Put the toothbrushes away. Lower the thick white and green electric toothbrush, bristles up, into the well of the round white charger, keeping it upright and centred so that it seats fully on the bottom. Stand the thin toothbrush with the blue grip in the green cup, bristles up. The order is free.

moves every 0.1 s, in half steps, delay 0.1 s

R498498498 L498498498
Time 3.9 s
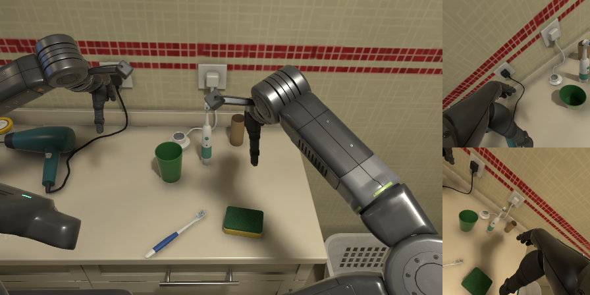C545 R520626388500600499498501600096t515488623i521606624m504606625r487607622l472604602e562593299 L434628413500600500502500400096t515512623i521394624m504394625r487393622l472396602e367610364

R498502500500502502500i500499500m500499500r500499500
R497508505501504506500
R497520513505510515500t500502501i500499500r500497500l500498501
R497532525507516523500t500510503i500496502m500497501r500494500l500495503
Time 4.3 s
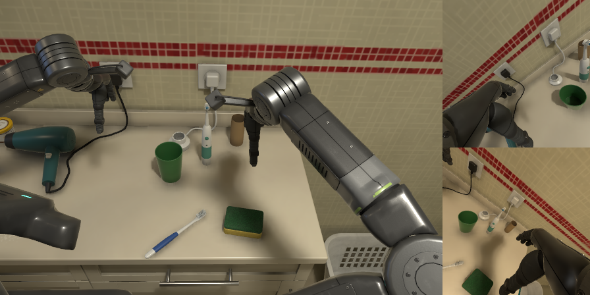C545 R519627390496600501501499600096t515488623i521604624m504605625r487605622l472604603e563594299 L434628413500600500502500400096t515512623i521394624m504394625r487393622l472396602e367610364

R497542533509520531500t500502501i500495501m500497500r500498500l500499501
R498544537509522533500t500504501m500496500r500497500l500499501
R498546539509524535500t500502500i500496500m500496500r500495500l500496502 L497498496
R496546538511524534500i500497500m500496500
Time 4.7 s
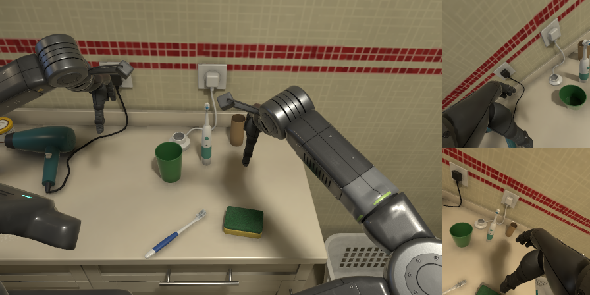C545 R518636398475597508516496599091t515494625i521598626m504601626r488599622l472600605e566601301 L434628413500600500502500400096t515512623i521394624m504394625r487393622l472396602e367610364

R496552538509524535500i500496500m500496500r500495500
R495550536509524533500t500502500i500496500m500496500r500496500l501498501
R497550535509524533500t500506499i500496500m500496500r500495500l501498501
R495550534511524534500t500495499i500496500m500495500r500496500l500497501
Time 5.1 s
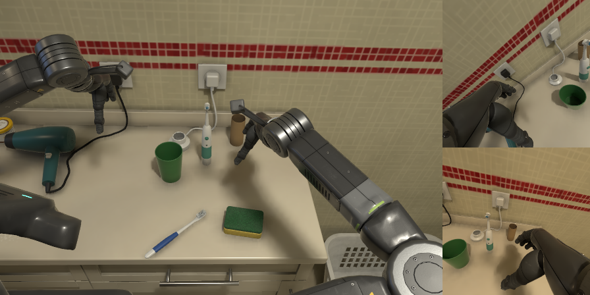C545 R517645405458589518530495595082t515498625i521593626m504596626r488594622l472597606e568606302 L434628413500600500502500400096t515512623i521394624m504394625r487393622l472396602e367610364

R495552536511524534500t500493499i500496500m500495500r500495500l500496502
R493550536511524534500i500496500m500495500r500495500
R490552539509522531500i500496500m500495500r500496500l500494502
R481556537507518525500i500496500m500495500
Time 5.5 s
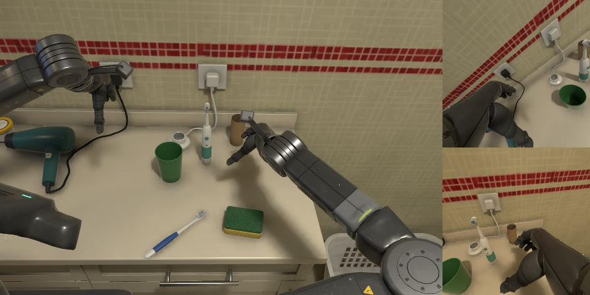C545 R515656414442574533548498588081t515492624i521588626m504589626r488587622l472591608e569612307 L434628413500600500502500400096t515512623i521394624m504394625r487393622l472396602e366610364

R469556535506512517500t500506501i500498500m500499500r500499500
R456560534t500520503i500493500m500497500
R457552527t500505500i500499500m500498500
R467538517500502502500t500504499i500501500
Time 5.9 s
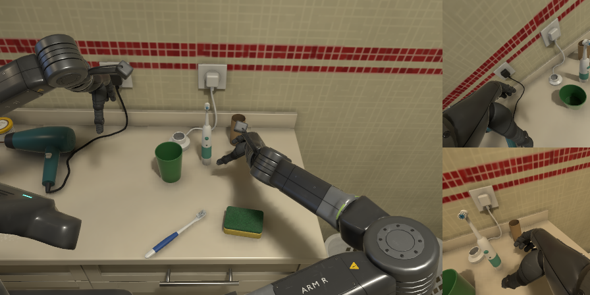C545 R508668421438569537552500586064t515505626i521582626m504585626r488586622l472588609e566613318 L434628413500600500502500400096t515512623i521394624m504394625r487393622l472396602e366610364

R481518508t500502498
R492506502t501500500i500499500m500499500
Rt501515500i500491499m500495499
Rt500502500i500501500m500501500
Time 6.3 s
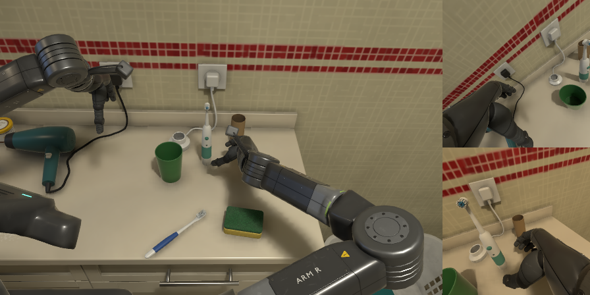C545 R506670423438568538552501585064t515505625i521584626m504584626r488586622l472588609e566614320 L434628413500600500502500400096t515512623i521394624m504394625r487393622l472396602e367610364

R498496498t499501499m500502500 L498498498
hold
hold
R497494496
hold
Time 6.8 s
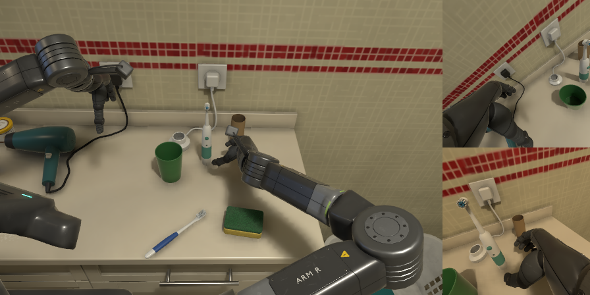C545 R506670423438569538553501585062t515508624i521585626m504585625r488586622l472588609e565614320 L434628413500600500502500400096t515512623i521394624m504394625r487393622l472396602e367610364

R497494496
hold
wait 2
R490498502t500503500i500499500m500499500r500498500l500498500
R481498508t501508500i500497500m500498500r500495500l500495500
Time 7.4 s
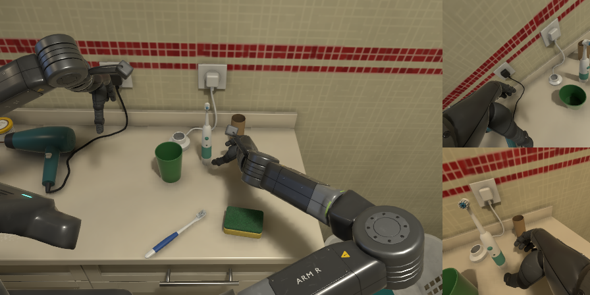C545 R506670422438569538553501585062t515508624i521585626m504585625r488586622l472588609e565614320 L434628413500600500502500400096t515512623i521394624m504394625r487393622l472396602e367610364

R470496514t500504500i500496500m500496500
R463496520t500504500i500498500m500498500r500495500l500496500
R458498523t500501500i500499500m500498500r500498500l500499500
R460498523t500499500r500497500l500497500
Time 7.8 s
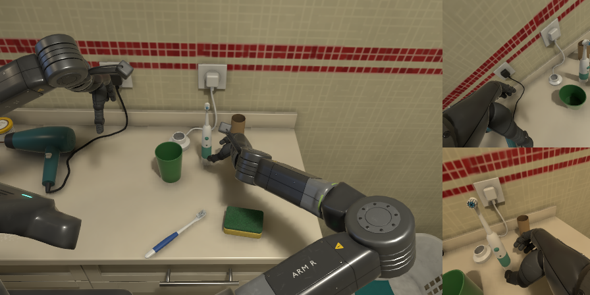C545 R500670426438569538553501585053t515514624i521582626m504582625r488580622l472582609e562612327 L434628413500600500502500400096t515512623i521394624m504394625r487393622l472396602e367610364

R468496515t500504500i500497500m500498500l500498500
R481496508t500501500i500498500m500498500l500499500
R490496502t500502500m500499500
Rt500507499i500496499m500497499
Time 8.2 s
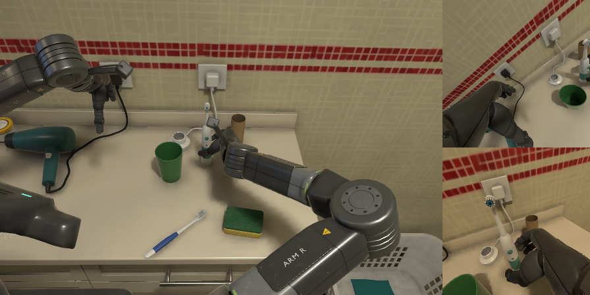C545 R495670429438569538553501585049t515516624i521580626m504580625r488578622l472580609e559611331 L434628413500600500502500400096t515512623i521394624m504394625r487393622l472396602e367610364

Rt500501500i500499500m500499500
Rt500505500i500496500m500498500r500495500l500495500
Rt500500501i500498500r500498500l500499500
Rt500503500i500495500m500495500r500495500l500496500
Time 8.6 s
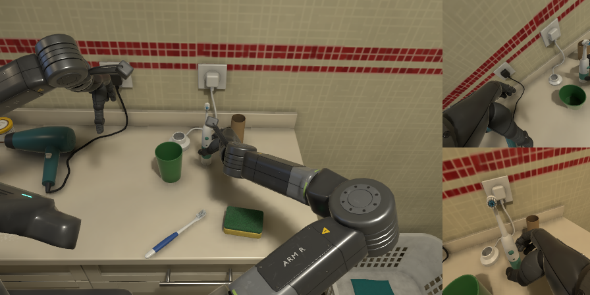C545 R495670429438569538553501585042t515520624i521577625m504578625r488576622l472578609e559611331 L434628413500600500502500400096t515512623i521394624m504394625r487393622l472396602e367610364

Rt500504500i500495500m500495500r500495500l500496500
Ri500495500m500495500r500495500
Rt500504500i500495500m500495500r500495500l500496500
Rt500504500i500495500m500495500r500495500l500495500
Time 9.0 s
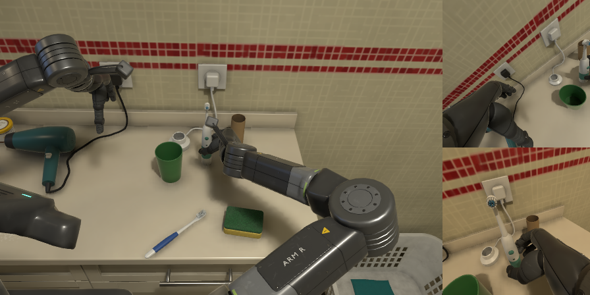C545 R495670429438569538553501585034t515524624i521572625m504573625r488571622l472574609e559611331 L434628413500600500502500400096t515512623i521394624m504394625r487393622l472396602e367610364

Ri500495500m500495500r500495500l500495500
Rt500504500i500495500m500495500r500495500l501495500
Rt499500500i500499500m500495500r500495500l501494500
Rm500495500r500495500l500494500
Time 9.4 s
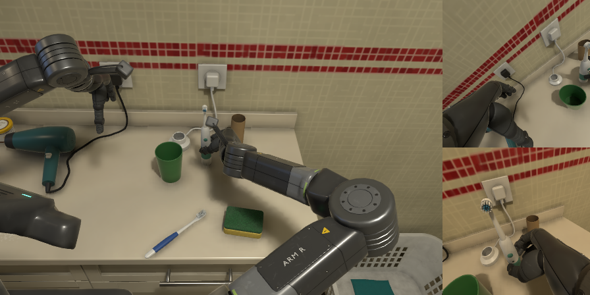C545 R495670429438569538553501585025t515527625i521567626m504566625r488564622l472567610e559611331 L434628413500600500502500400096t515512623i521394624m504394625r487393622l472396602e367610364

Rt500505499i500497499m500500499r500497500
Rt501512497i500494498m500500499
Rt501513497i500494499m500499499
Rt501511497m500497499
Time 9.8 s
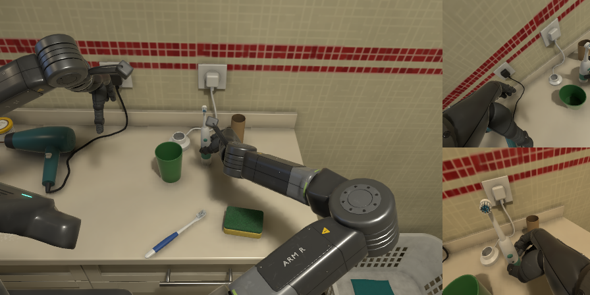C545 R495670429438569538553501585023t515528624i521566625m504566625r488560622l472562609e559611331 L434628413500600500502500400096t515512623i521394624m504394625r487393622l472396602e367610364

Ri500493498
R497490496i499492498
R497478496i499491498
R496458499
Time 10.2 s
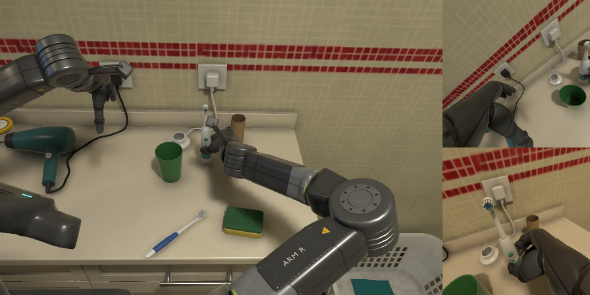C545 R495669429438569538553501585023t515529624i521567626m504566625r488560622l472562609e559610331 L434628413500600500502500400096t515512623i521394624m504394625r487393622l472396602e367610364

R492440502t501510498
R482432512t501512497
R467442527t502513497m500496499
R448462544i500491498
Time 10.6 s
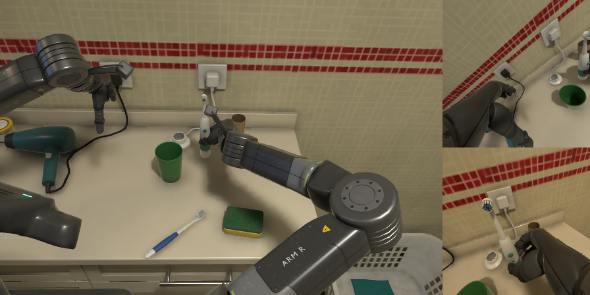C545 R493659431438568538553501585023t515528624i521566626m504566625r488560622l472562609e555603332 L434628413500600500502500400096t515512623i521394624m504394625r487393622l472396602e367610364

R428480558t502514497i500490497m500495499r500499500l500499500
R419494564i500489497
R419500562e431508572
R436504548502500500500e453522557
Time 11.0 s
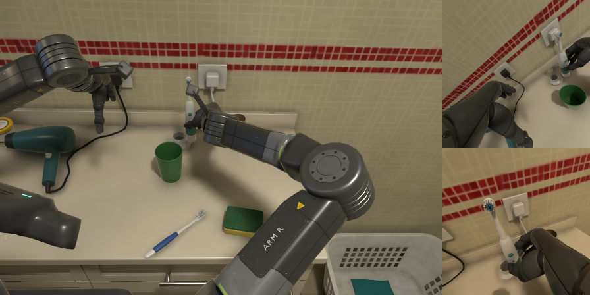C545 R480656442438569537552501585022t515528625i521566626m504565625r488559622l472561609e542600345 L434628413500600500502500400096t515512623i521394624m504394625r487393622l472396602e367610364

R463510526e477526536
R488508509
hold
hold
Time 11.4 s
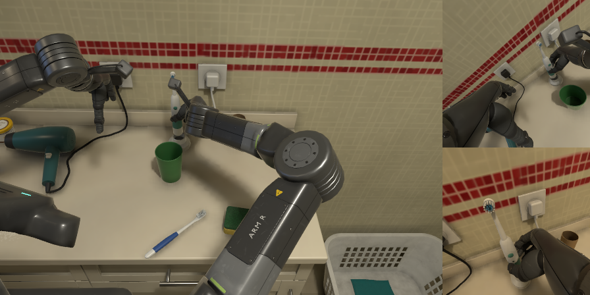C545 R473658447438569538552500585022t515528625i521566626m504565625r488559622l472561609e539603349 L434628413500600500502500400096t515512623i521394624m504394625r487393622l472396602e367610364

hold
hold
hold
R500498498
R500502500492500502500
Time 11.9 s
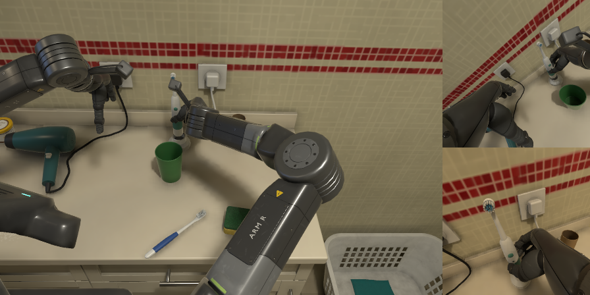C545 R473658448438569538552500585022t515528625i521566626m504565625r488559622l472561609e539603349 L434628413500600500502500400096t515512623i521394624m504394625r487393622l472396602e367610364

R503504504488500502500e489498506
R501506504490500502500e493504508
R500508500e500512508
R498508498e501512506
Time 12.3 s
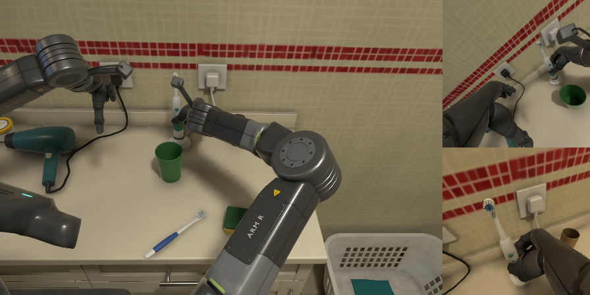C545 R474660448437570534552506585022t515528625i521566626m504565625r488559622l472561609e538604350 L434628413500600500502500400096t515512623i521394624m504394625r487393622l472396602e367610364

R499510496e501514506
R497512496e501514506
R498508498e501508504
R497508496e499508504
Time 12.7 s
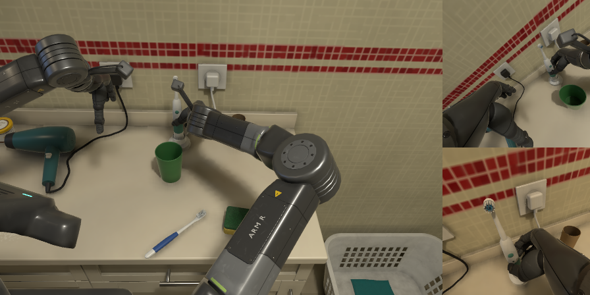C545 R474663448437570534552506585022t515528625i521566626m504565625r488559622l472561609e539606351 L434628413500600500502500400096t515512623i521394624m504394625r487393622l472396602e367610364

R499508496t503514496e499508504
R500510498e499508504
R498506498e499506504
R497510496e497508507
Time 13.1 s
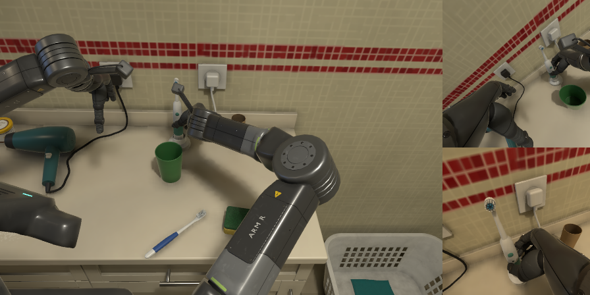C545 R474665448437570534552506585022t516528625i521566626m504565625r488559622l472561609e539607351 L434628413500600500502500400096t515512623i521394624m504394625r487393622l472396602e367610364

R497510496e497508507
R500508498e499508504
R497504496
hold
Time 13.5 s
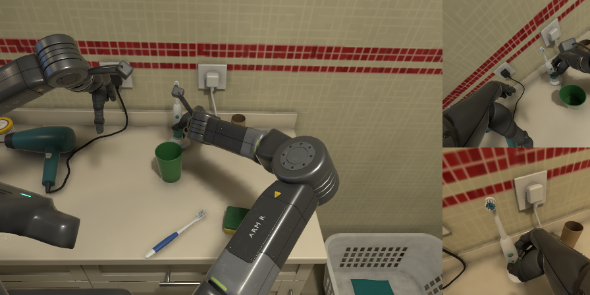C545 R474667448437570534552506585022t517528625i521566626m504564625r488559622l472561609e539608352 L434628413500600500502500400096t515512623i521394624m504394625r487393622l472396602e367610364

R498496498 L498498498
hold
hold
hold
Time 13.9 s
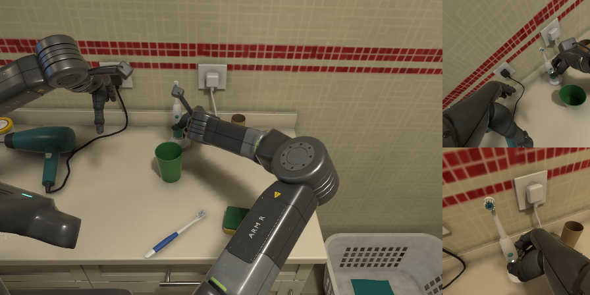C545 R474667448437570534552506585022t516528625i521566626m504564625r488559622l472561609e539608352 L434628413500600500502500400096t515512623i521394624m504394625r487393622l472396602e367610364

hold
Rt500514496m500497499
R499498496t500511497i499492498m500498499
Rt500504499i500497499m500499499
Rt501500500i500501500m500501500r500501500l500501500
Rt501499500i500501500m500501500r500502500l500502500
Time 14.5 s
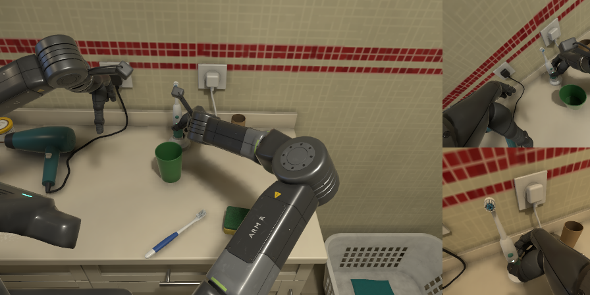C545 R474667448437570534552506585024t516527625i521567626m504565625r488559622l472561609e539608352 L434628413500600500502500400096t515512623i521394624m504394625r487393622l472396602e367610364

Rt500498500i500502500m500502500r500503500l500503500
Rt500498500i500502500m500503500r500503500l500503500
Rt500495500i500505500m500506500r500507500l500507500
Rt499491500i500509500m500510500r500516500l500512500
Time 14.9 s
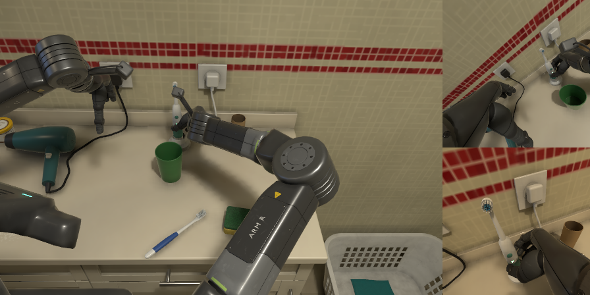C545 R474667448437570534552506585029t516525625i521569626m504568625r488563622l472565610e539608352 L434628413500600500502500400096t515512623i521394624m504394625r487393622l472396602e367610364

Rt499487500i500513500m500513500r500513500l500516500
Rr500511500l501514500
Ri500505499r500508500
hold
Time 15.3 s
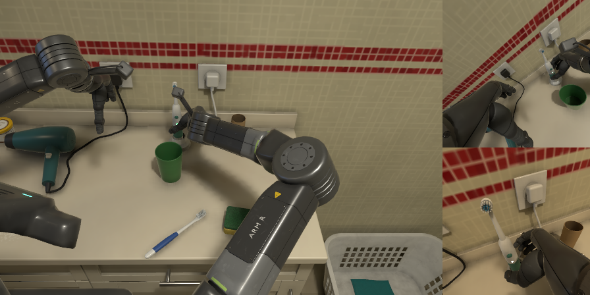C545 R474667448437570534552506585055t515512625i521582626m504582625r488580622l473584610e539608352 L434628413500600500502500400096t515512623i521394624m504394625r487393622l472396602e367610364

hold
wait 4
R505496495
R516496488
R534494479
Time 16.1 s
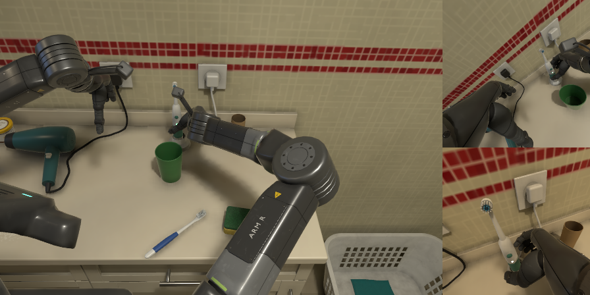C545 R474667448437570534552506585056t515511625i522583625m504582625r488583622l473585610e540608351 L434628413500600500502500400096t515512623i521394624m504394625r487393622l472396602e367610364

R549490471t500498499i499502500m500502500r500502500l500502500
R561476467t500493499i499507500m500508500r500507500l500505500
R564460464t500498500i500501500m500502500r500501500l500502500
R560448463t500495500i500505500m500505500r500505500l500503499
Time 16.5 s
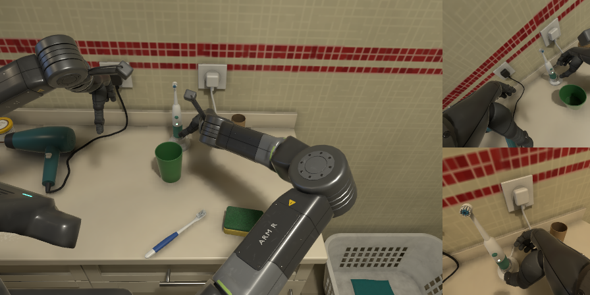C545 R483665443437570534552506585061t515509624i521585625m504585625r488586622l473587609e546608345 L434628413500600500502500400096t515512623i521394624m504394625r487393622l472396602e367610364

R552442467t500498500i500501500m500501500r500502500
R538450476t500493500i500507500m500507500r500507500l500506498
R525466483498500498500t500489500i500511500m500511500r500511500l500508497
R512482489t500485499i500515499m500515500r500514500l500512495
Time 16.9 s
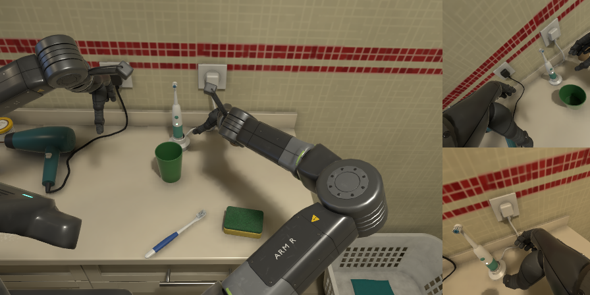C545 R494655437437570534552506585075t515502624i521592625m504592625r488592622l473593608e554604333 L434628413500600500502500400096t515512623i521394624m504394625r487393622l472396602e367610364

R503492495t500488499i500511499m500512500l499510495
Ri500506499r500507499
hold
hold
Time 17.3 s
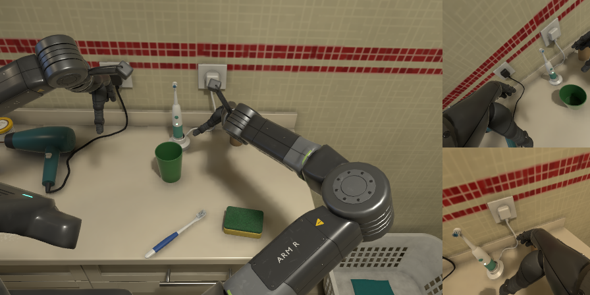C545 R495653436437570533553506585096t515488623i521606624m504606626r488606622l472604602e554603333 L434628413500600500502500400096t515512623i521394624m504394625r487393622l472396602e367610364

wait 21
Ri499500500m500491500r500496501
Ri497500500m500468493r500475500l501488505
Ri495500500m502443467r501442480l505457504
Rm503452453r502441454l507438480
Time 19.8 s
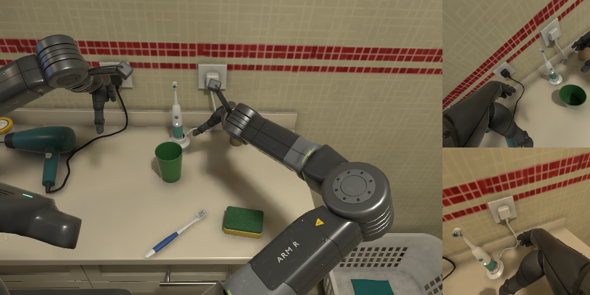C545 R495653436437570534553506585096t515488623i520606624m503591624r488598622l472601604e554603333 L434628413500600500502500400096t515512623i521394624m504394625r487393622l472396602e367610364

Ri497500500m502476461r502466449l506453455
Rm501495482r501492467l502481460
Rm500499494l501499478
Rl501500495
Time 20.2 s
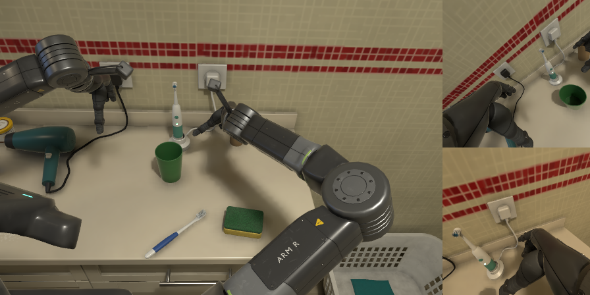C545 R495653436437570534553506585072t515488623i515605624m506544577r489540570l479538568e554603333 L434628413500600500502500400096t515512623i521394624m504394625r487393622l472396602e367610364

R497498496502498500500t500501500i500499500l501500498
R496498489502494498500l500500498
R493500477501488494500t500504501i500496501l500501497
R492504461502478489500l500500499
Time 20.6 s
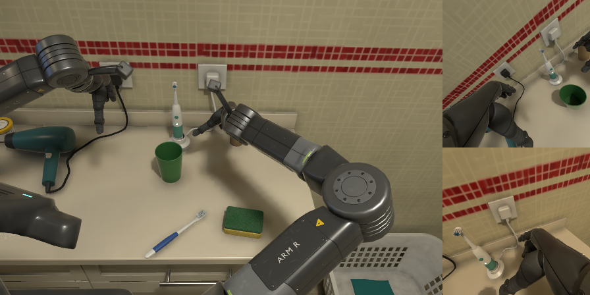C545 R495654435437571532551505586070t515489623i515604624m506543575r490540566l479538561e555603332 L434628413500600500502500400096t515512623i521394624m504394625r487393622l472396602e367610364

R487508448503470485500t500506501i500494501l500500499
R485510440504464481500t500508502i500492502m500500499r500500499
R483508438504462481500t500504500i500495500m500501500
R483510436504462481500t500504500i500496500m500501500
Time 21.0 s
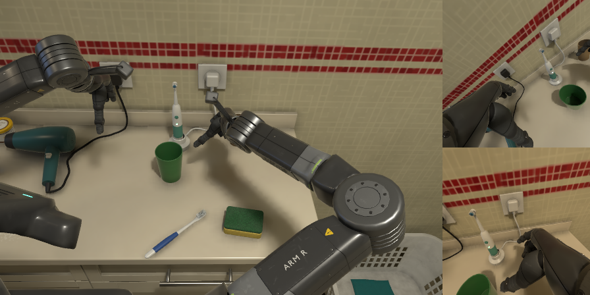C545 R493656425440577521532499595058t515497625i515596626m506543574r490540566l478539560e559605326 L434628413500600500502500400096t515512623i521394624m504394625r487393622l472396602e367610364

R480512435504462481500i500497499m500500501
R478512433504462481500t500504500i500495499r500501500
R480512433502462481500t500505499i500494496
R480510435502462481500t500505498i500494493m500500499
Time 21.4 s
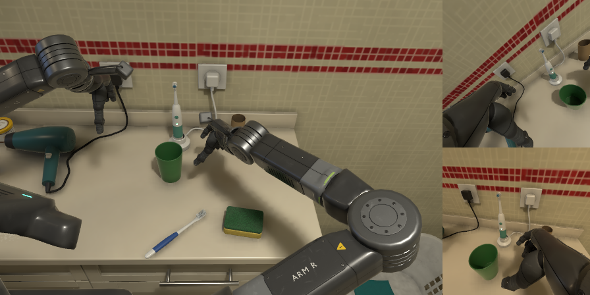C545 R490659412446584509507494600051t516501625i515590625m506544575r490540566l478539559e563608321 L434628413500600500502500400096t515512623i521394624m504394625r487393622l472396602e367610364

R478510435504462481500t500504496i500496492
R478512435504462481500t500505493i500496492
R480512433504462481500t499507489i500496492
R482512432504462479500i500495492
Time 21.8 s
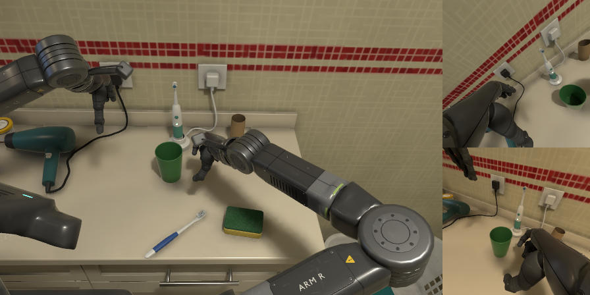C545 R487662399456590499481492598040t516508619i515582614m506544574r490541566l478539559e566611317 L434628413500600500502500400096t515512623i521394624m504394625r487393622l472396602e367610364

R482512432504462481500t501507490i501496495
R480514433502462481500t501504494i501495498
R478514433502462481500t501507496i501496500
R479512437504462481500t500504499i500495500e504508497
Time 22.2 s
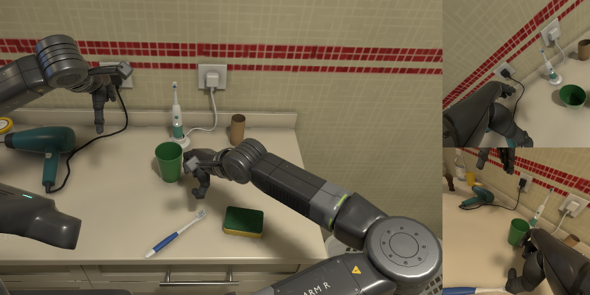C545 R484665386470595492456494590029t516516607i516576608m506544574r490541566l478539559e567612315 L434628413500600500502500400096t515512623i521394624m504394625r487393622l472396602e367610364

R481512439504464481500t501507500i501495500
R484520442503466483500t501509500i500495500
R485534450501472485500i501495500
R491560465500482490500t500502500i500499500
